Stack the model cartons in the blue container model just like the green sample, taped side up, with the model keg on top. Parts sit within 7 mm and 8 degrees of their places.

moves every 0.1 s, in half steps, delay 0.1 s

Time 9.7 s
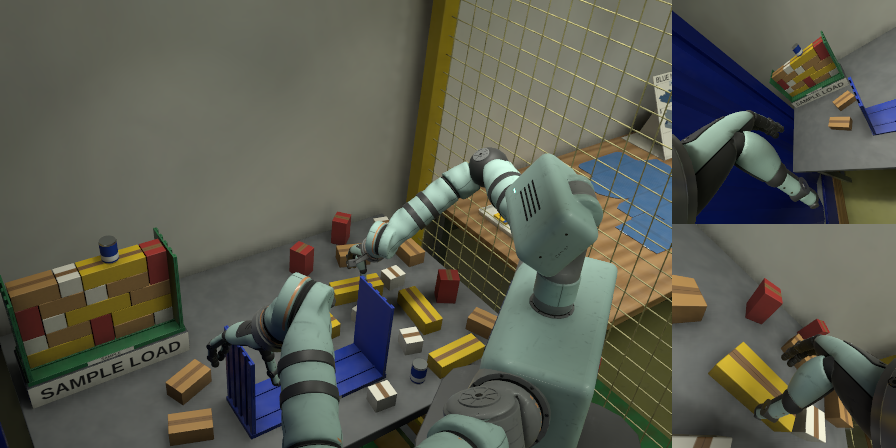C535 R529777596500600500464500593067t513499605i518579605m503579605e597691590 L477694436500600500591500458081t513510603i518411604m503410605e512672356

R502528498
R502534498t500502500i500496500m500497500
R500532498t500508500i500491500m500492500e486516498
R502526500t500511500i500487500m500488500
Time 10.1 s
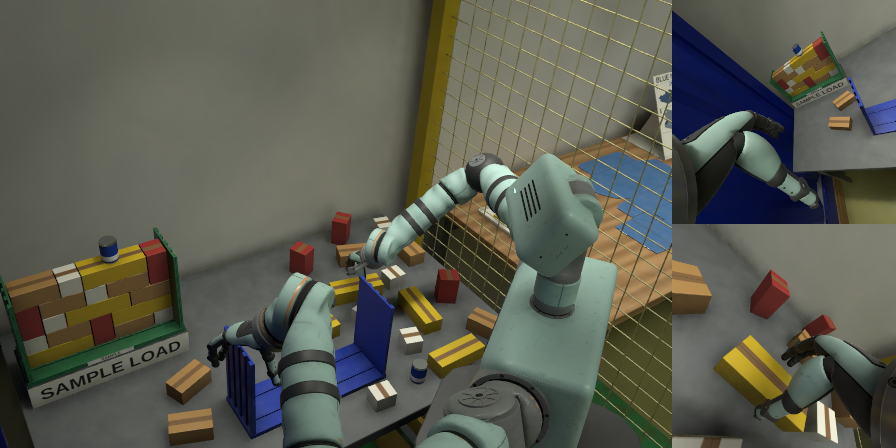C535 R529783595500600500464500593066t513500605i518579605m503579605e596695589 L477694436500600500591500458081t513510603i518411604m503410605e512672356

R502518500t500511500i500487500m500488500
R502508498t500511500i500488500m500488500
R502504498t500498500i500501500m500491500
Rt500505500i500497500m500499500
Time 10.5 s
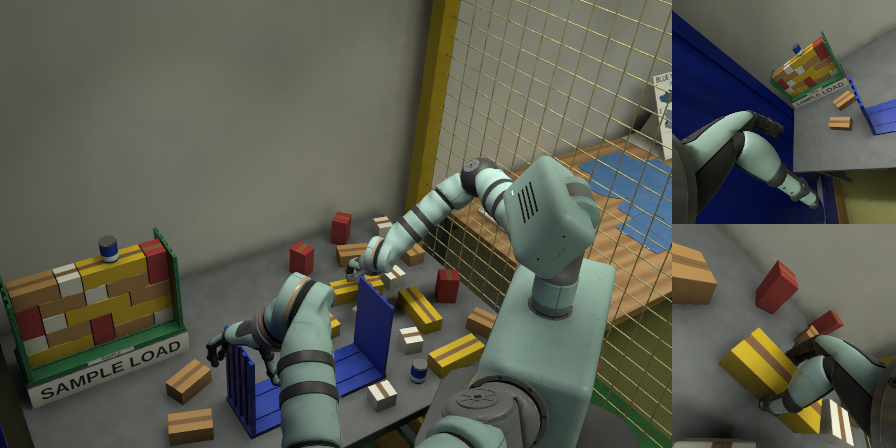C535 R529788596500600500464500593046t513508605i518567605m504567606e594697589 L477694436500600500591500458081t513510603i518411604m503410605e512673356

Rt501512499i500494499m500499499
Rt501519498i500490499m500498499
R502494498m500496499
R500472498t501518498i500489499m500494499
